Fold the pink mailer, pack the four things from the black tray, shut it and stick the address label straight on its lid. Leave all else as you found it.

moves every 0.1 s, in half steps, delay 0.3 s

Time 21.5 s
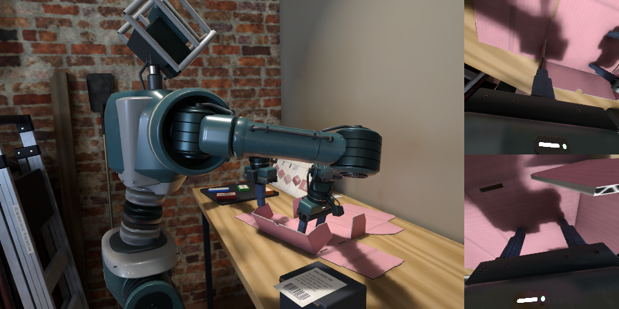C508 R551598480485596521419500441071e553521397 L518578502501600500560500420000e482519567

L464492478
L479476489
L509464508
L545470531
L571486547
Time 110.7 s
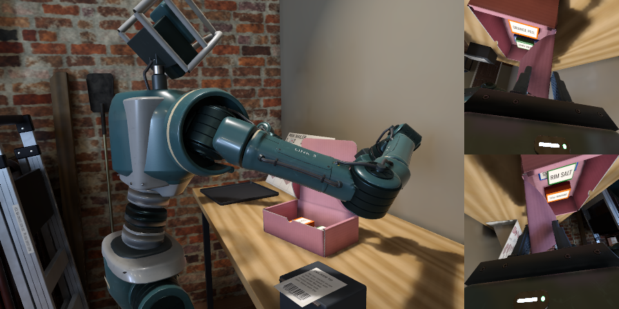C508 R578557477456566561419500442046e555536387 L550557516543567439581500558044e456529574

L489500512
hold
hold
L500500500
hold
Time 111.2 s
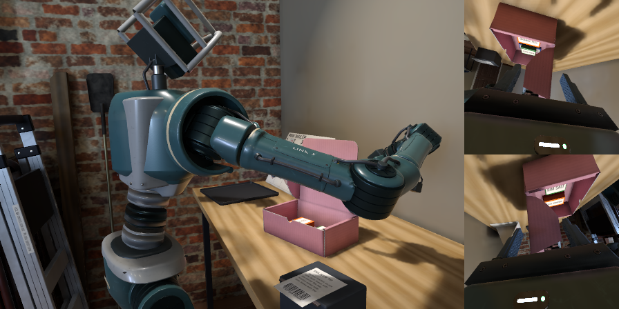C508 R582556467456566561419500442080e553534381 L540556523543567439581500558079e446529578

R490514494496500495500 L509478501507500504460
R469538485489500491500 L524434502520500514460
R458556476484500488500 L536404502528500520460
R459560472482500487500 L540398502529500521460
R462558474484500488500 L538400501529500521460
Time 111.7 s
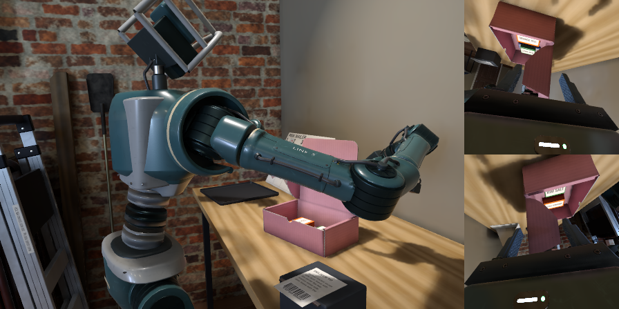C508 R580559466458569559419500442080e553534380 L542553524541570442582500558072e447527578

R467552477487500490500 L533404494531500522460
R477546484490500494500 L539416476532500521460
R491536492495500497500 L549438450527500518500
R498528499 L557464433523500516500
R500528500 L559482425522500515500
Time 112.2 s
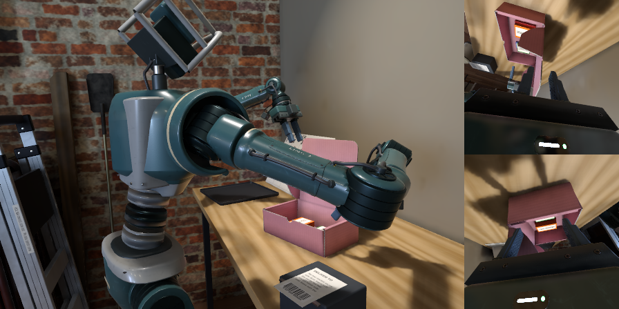C508 R570574459466581548419500442080e548534371 L552525523524590465582501558027e470503569

R500522500 L544504440517498510500
L521528468
L506536494502500501500
L500528500
R500514500 L499514495
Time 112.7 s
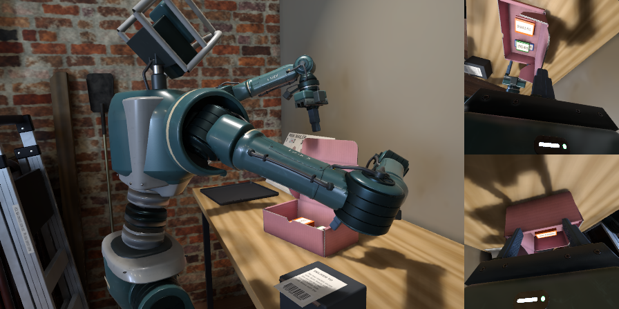C508 R569580459466581548419500442079e547536370 L565519506512598483581500558000e491488540

L495506493
L486506488
L475510479
L468514472
L462518469
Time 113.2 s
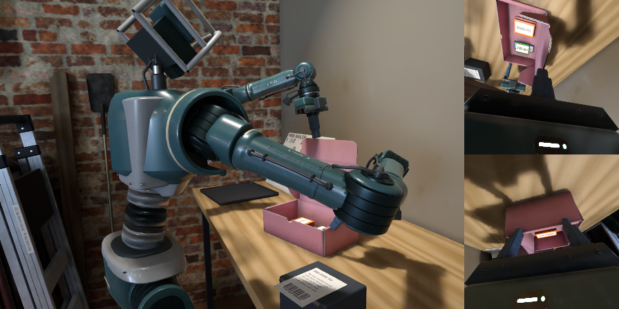C508 R569580459466581548419500442079e547536370 L564524505512598483581500558000e491491541

L462526469
L465534468e488508521
L468548468
L473562471
L480572475
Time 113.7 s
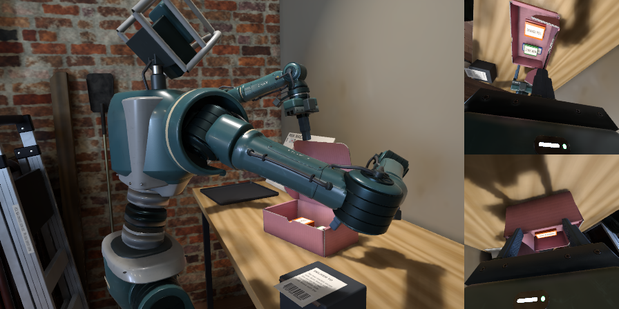C508 R569580459466581548419500442079e547536370 L553525498513598483581499558000e487491547

L483570481
L492568491
L503562499
L506546501
L504524500
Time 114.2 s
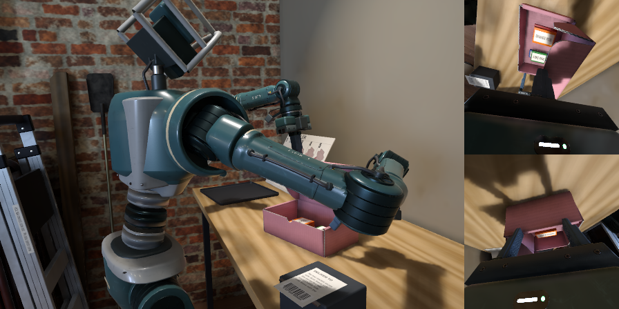C508 R569580459466581548419500442079e547536370 L546540492512598484581500558000e486496551

hold
hold
L504474498502500501540
L507444495504500505540
L524424495508500507540
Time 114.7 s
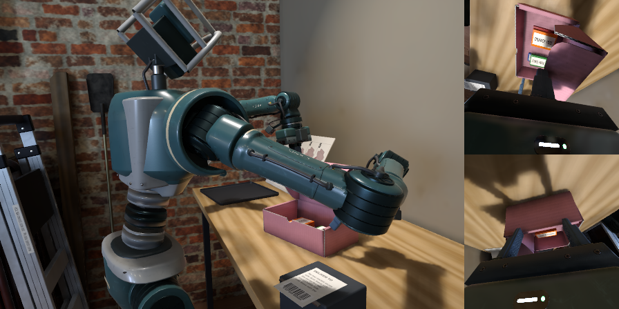C508 R569580459466581548419500442079e547536370 L547547492512598483581500558000e486501552

L540420502511500509540
L559430513513500510540
L569452524513500510500
L567478527512500507500
L561502523510500506500
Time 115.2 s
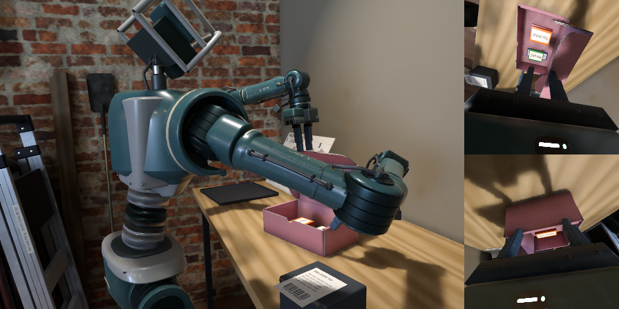C508 R569580459466581548419500442079e547536370 L553530492507599490581500558035e490492544

L551518520509500505500
L531534513
L508540502
L481530485
L458524469
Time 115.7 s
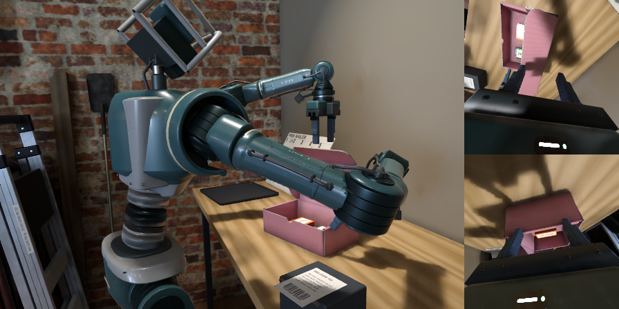C508 R569580459466581548419500442079e547536370 L568528498499600499581501559062e498489520

L443536463
L439552462
L444568461
L453574462
L468568472
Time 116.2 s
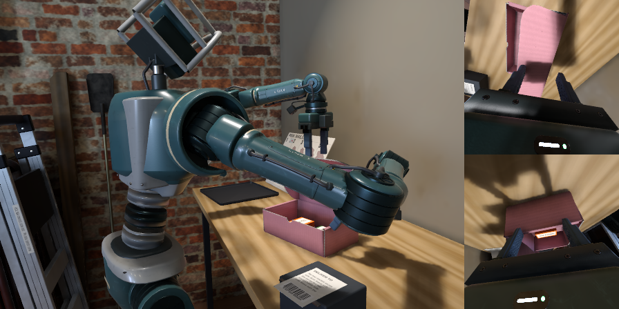C508 R569580459466581548419500442079e547536370 L559537491501600500581500559062e496492530

L483560486
L491558495
L494554499504500498500
L492546498513500485500
L490542494519500474500
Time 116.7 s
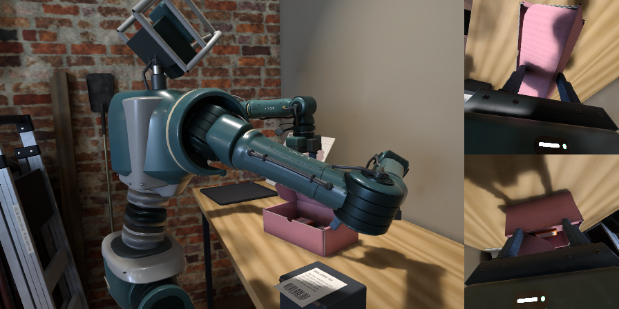C508 R569580459466581548419500442079e547536370 L548554484501600500581500559062e495500537

L490542494521500471500
L494538494518500476500
L498522499510500487500
hold
hold
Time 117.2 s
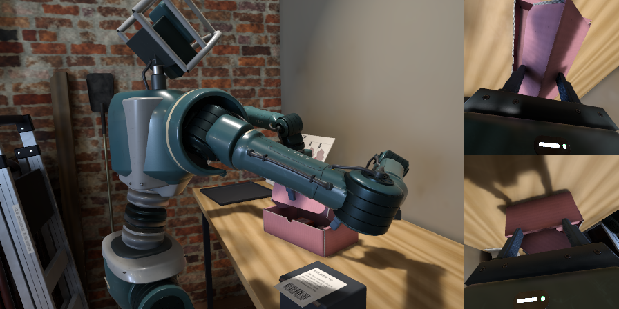C508 R569580459466581548419500442079e547536370 L545566482519597514579477557062e495501538

L500514500509500489500
L497526498516500479500
L496532495513500482500
L496532495507500492500
L496524495496502507500
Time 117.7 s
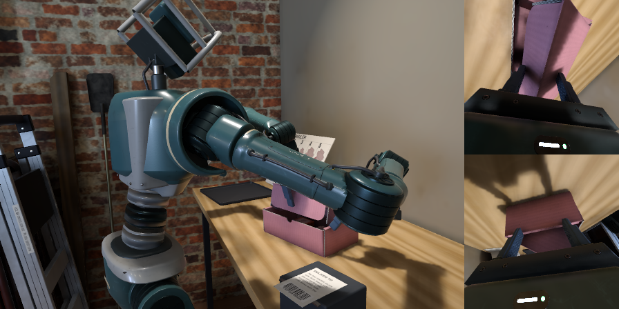C508 R569580459466581548419500442079e547536370 L544569481528594520576466555062e495501536

L498516496485500522500
L499516497479500529500
L499518497478500531500
L499518497478500531500
L500518496478500531500
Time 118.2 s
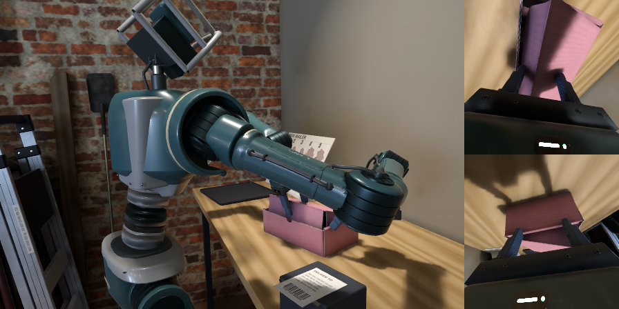C508 R569580459466581548419500442079e547536370 L542575480524595518577470556063e496504535

L501518498476500530500
L501518498477500528500
L502514501486500520500
L500512500
L500516500
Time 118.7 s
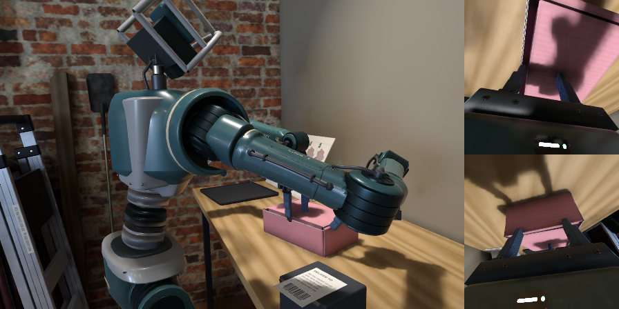C508 R569580459466581548419500442079e547536370 L542579479497600497581504559062e495512537

hold
hold
R499486497498500499462 L501482510496502502460
R498456496 L502454524492500502460
R497424501e507470495 L509448556476496493460
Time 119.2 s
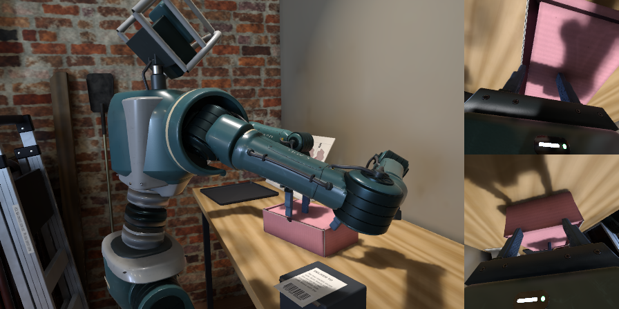C508 R569580459466581548419500442079e547536370 L542579479493600495581509559061e495514537

R497418501e510468499 L514460589460494486460
R498450503 L519474608453494485460
L520480601456494484500
R501500498 L514488561474496490500
L504496521
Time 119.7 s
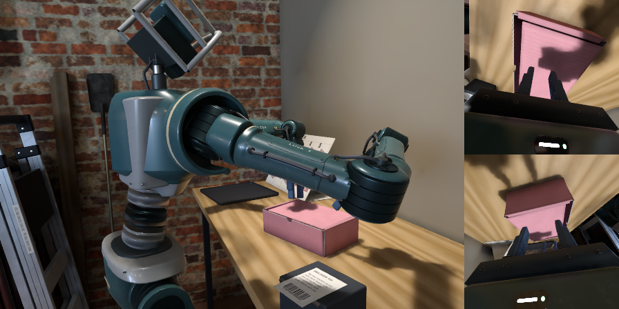C508 R569565459467582547419500442048e548531369 L544569494500596473580516558026e487513552

hold
hold
hold
hold
B500502497
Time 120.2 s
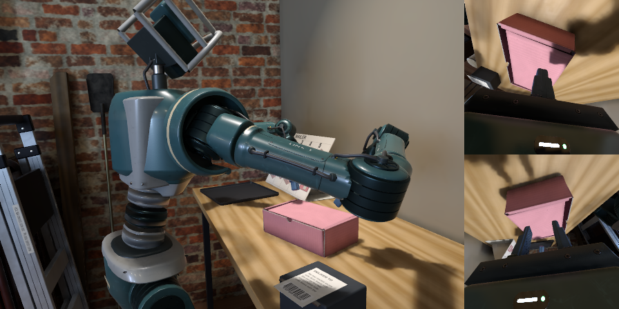C508 R569564459467582547419500442041e548530369 L547567505506591458580521557000e476518563

B500507488
B501514475
B502521463
R499500502 B502527454
B503530447
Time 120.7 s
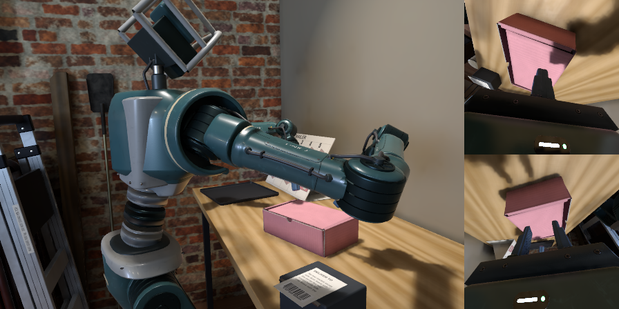C508 R568564457468582548417500444041e546530369 L547567504505591458581521555000e477518563

B503532444
B503531444
B503529448
B502526454
B501520464
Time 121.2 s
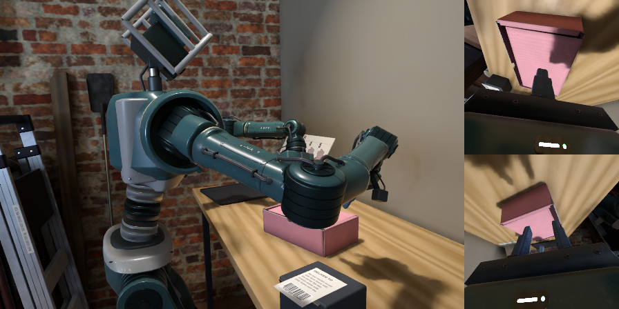C508 R561564448477582553408500461041e524530365 L549567498497591458590521538000e491518569

B501514474
B501507488
hold
hold
hold
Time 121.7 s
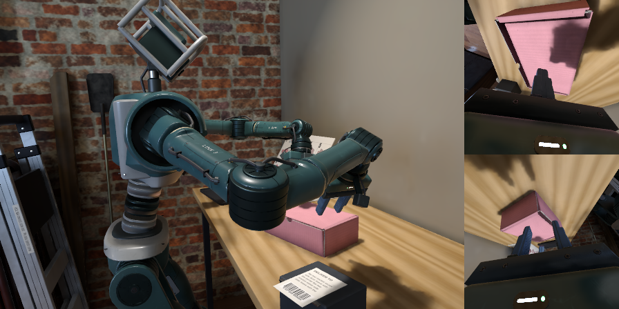C508 R554564442485582556403500474041e504530365 L549567494491591459595521525000e503518572

hold
hold
R492506448494500475500
R484510398490500450500
R476508385489500443500
R471504394487500445500
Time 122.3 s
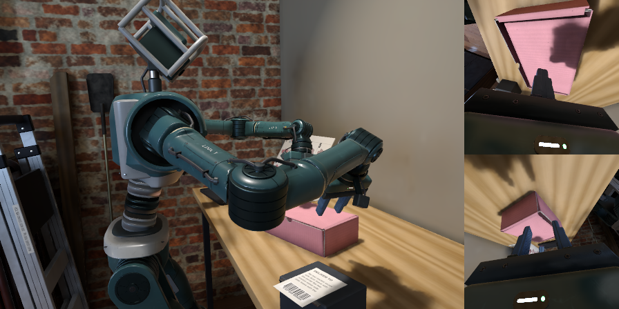C508 R554564442485582556403500474041e503530365 L549567493491591459595521525000e504518572

R459504402487500453500e373352471
R443504403492500462500e377368496
R430500405495500467500e380394515
R422498408493500470500e373430522
R416496417492500472500e360476526
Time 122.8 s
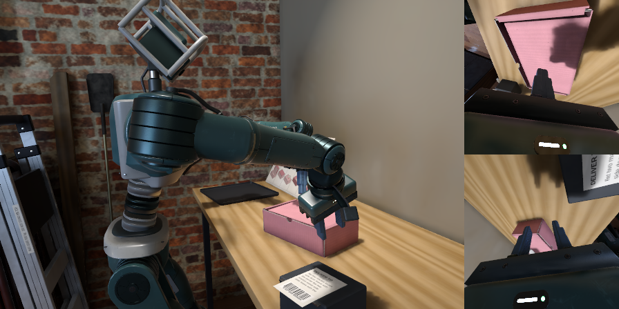C508 R546567414526585546414542471041e471500349 L549567494491591459595521525000e504518572

R411496423493500470500
R411498423492500472500
R417502424494498475500
R445520442496498477500e395578546
R480536472497498483500e454568519
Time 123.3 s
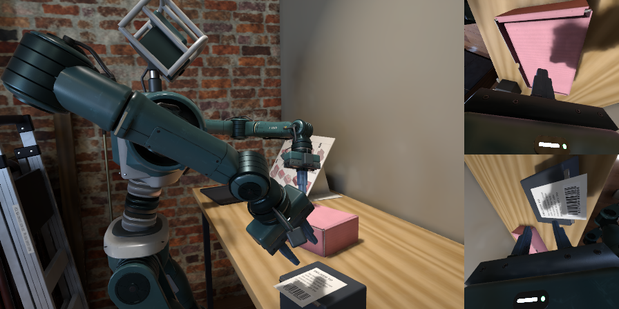C508 R525566390550576541430564469041e433486356 L549567494491591459595521525000e504518572

R498532488495498491500
hold
hold
R500500500500500502500
hold
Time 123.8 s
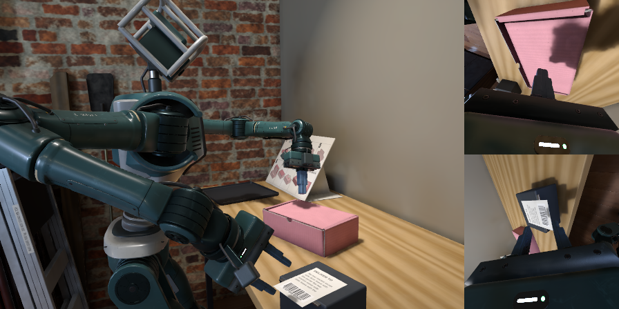C508 R513571378564566539443575466041e410502365 L549567493491591459595521525000e504518572

R502502500
R511512506
R524528512
R532538515
R530540513
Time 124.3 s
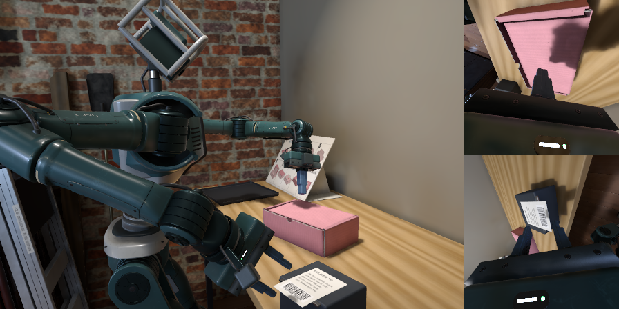C508 R513571378563567539443574465041e411502364 L549567494491591459595521525000e504518572

R519528507
R508510503
hold
hold
R500500500500500500460
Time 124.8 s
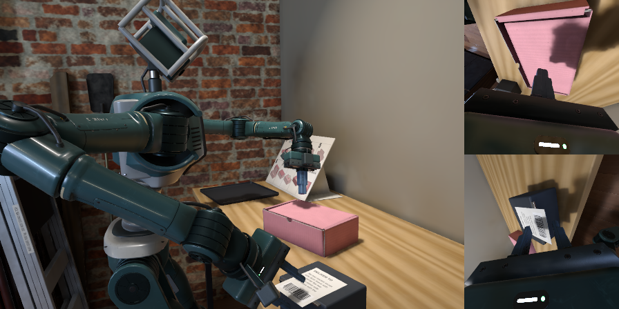C508 R520580381563567539443574465041e421505358 L549567494491591459595521525000e504518572

R500500500500500500460
R500500500500500500464
hold
hold
hold
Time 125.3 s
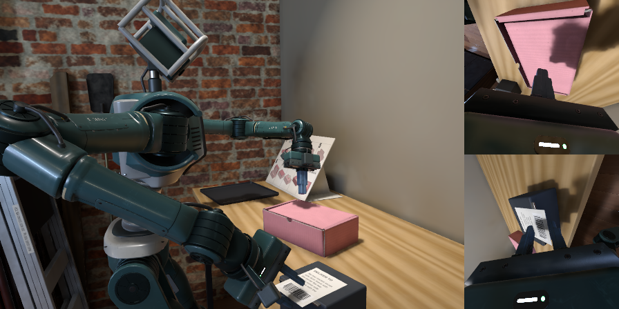C508 R520580381563567539443574465026e421505357 L549567494491591459595521525000e504518572

hold
R506502503
R504488503
R502460500
R498426500
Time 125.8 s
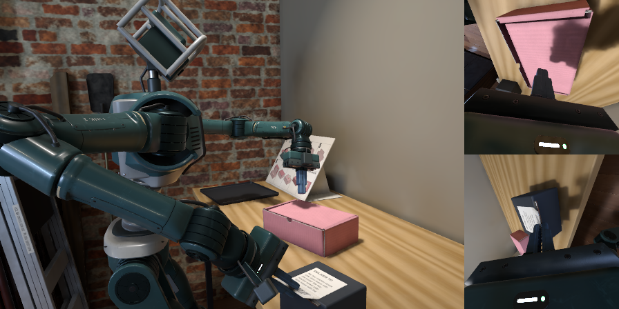C508 R519578381565566539444575466004e419505358 L549567494491591459595520525000e504518572

R496406499
R498402498
R502434500
hold
R500496500
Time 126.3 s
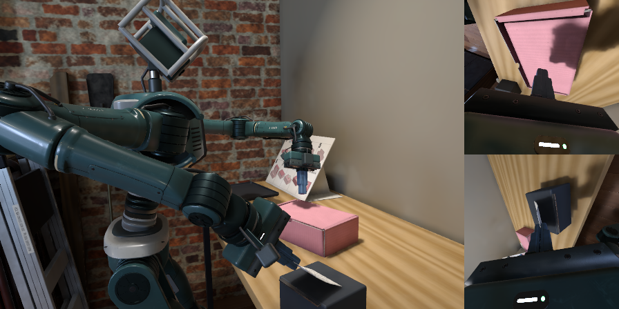C508 R520563381564567539443574465000e416497361 L549567494491591459595521525000e504518572

hold
R504500499 L500500502
R544500491 L497500520500484500500
R594502483 L491502541500464500500
R625502494500498500500 L491504553500454500500
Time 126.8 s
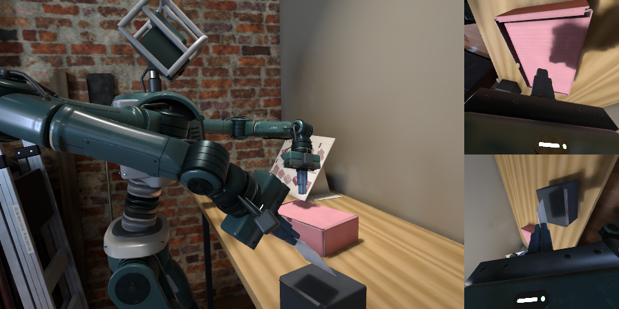C508 R520555381563567539443574465000e414494363 L549567493491591459595521525000e504518572

R631502517500498500500 L492504551500456502500
R626500547 L492500535500470502500
R614500571
R604498584500498500500
R593496586
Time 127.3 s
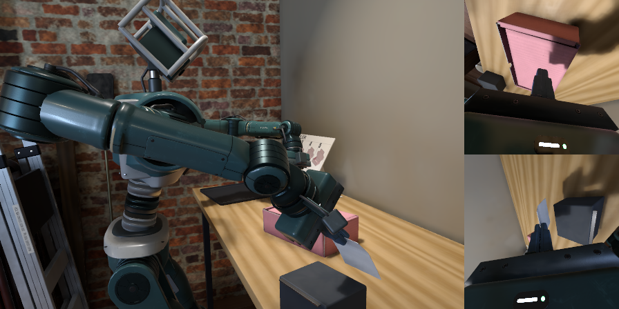C508 R544555381563567540443574465000e439494352 L547567504504591458583521552000e496517584

R579496598 L500500500
R561496607500500498500
R549496620500498498500
R537498622
R530498628e596564544
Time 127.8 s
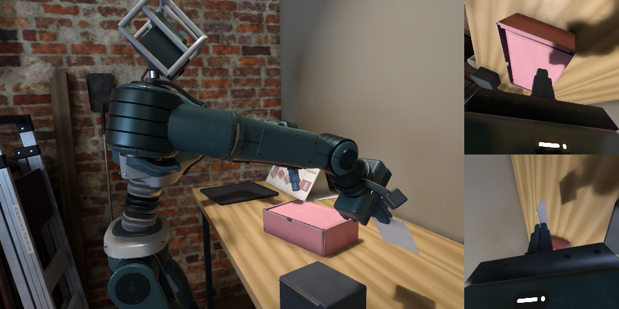C508 R571555403561568541443574464000e471503349 L547567505505591458580521556000e495517585

R524496628
R505494629500498498500
R485496629
R468494622500498500500
R454494618
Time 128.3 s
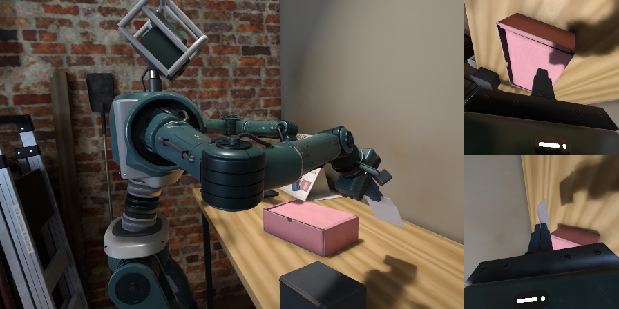C508 R582554437562567541444574463000e497522359 L547567505505591458580521556000e495517585

R440496608500498500500
R423502601
R407510586500498500500
R400518567
R422542532500498500500
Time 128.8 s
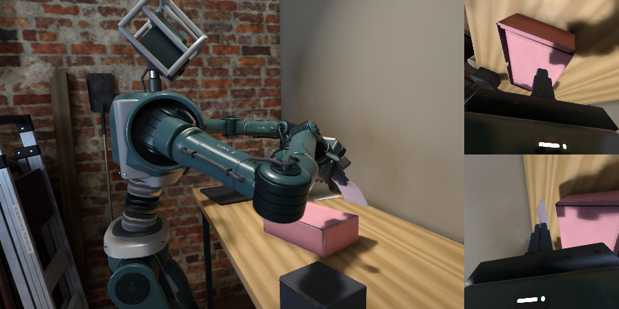C508 R572553471561567542445574462000e515533377 L547567505505591458580521556000e495517585

R452566498
R467574478e467522468
R470568475
R475556480
R484546487
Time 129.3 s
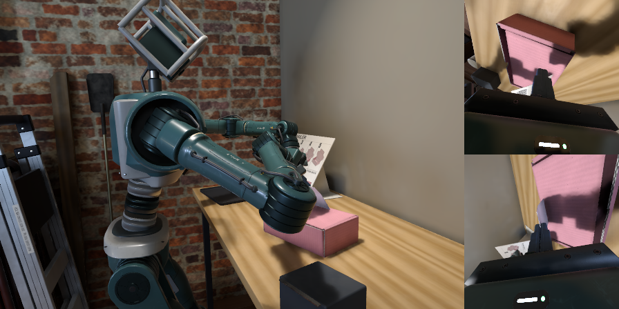C508 R550562484561567543445574462000e517542387 L547567505505591458580521556000e495517585

R493528493
hold
hold
hold
L522512479513502508500
